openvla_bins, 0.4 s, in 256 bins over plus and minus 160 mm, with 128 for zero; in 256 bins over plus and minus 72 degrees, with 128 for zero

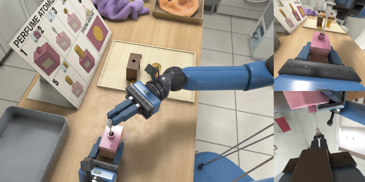R -59 70 614, -77 48 -43, 64 64 -44, 11. L -79 162 698, 23 -60 76, 97 22 -11, 56. Base. Camera 703, 5 -60 -80

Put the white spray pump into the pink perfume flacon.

128 137 142 128 128 128 25 128 128 128 128 128 128 136 128 128 128
